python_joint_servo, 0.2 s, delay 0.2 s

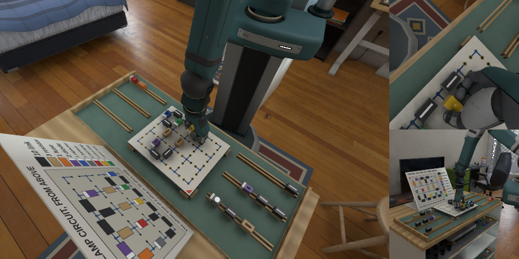R joints 8 46 116 18 -86, 451 -88 66, -13 -59 -80, 17 78 -60, 10, tips 16 47 122, 23 71 100, 5 74 105. Torso joints 716. Base. Camera 785 68 599, -53 -20 -83, -43 90 5
arm.servo_j([0.142, 0.807, 2.019, 0.315, -1.495])
arm.gripper.move(0.010)
arm.move_thumb(0.016, 0.047, 0.122)
arm.move_index(0.023, 0.071, 0.100)
arm.move_middle(0.005, 0.074, 0.105)
torso.move(0.716)
base.move(0.000, 0.000, 0.000)

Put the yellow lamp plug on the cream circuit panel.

arm.servo_j([0.143, 0.815, 2.018, 0.308, -1.496])
arm.gripper.move(0.000)
arm.move_thumb(0.018, 0.056, 0.118)
arm.move_index(0.023, 0.069, 0.099)
arm.move_middle(0.005, 0.072, 0.105)
